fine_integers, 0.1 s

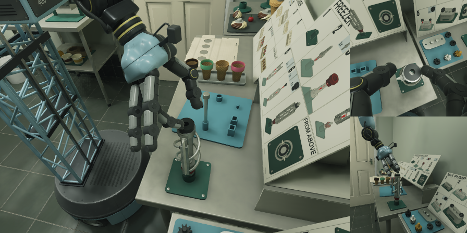R 609 -339 271, 55 -30 -78, -49 -87 -1, 46, tips 0 -35 176, 30 124 157, 0 34 178, -30 124 157. Camera 655 -671 588, -15 69 -71, 99 13 -8
60874,-33942,27115,27316,-7232,9591,4602,0,-3535,17607,3034,12445,15716,0,3397,17842,-3034,12415,15700

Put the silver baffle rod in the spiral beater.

61097,-30674,28355,27235,-6951,9937,3925,0,-3193,17545,3034,12466,15689,0,2921,17773,-3034,12455,15761
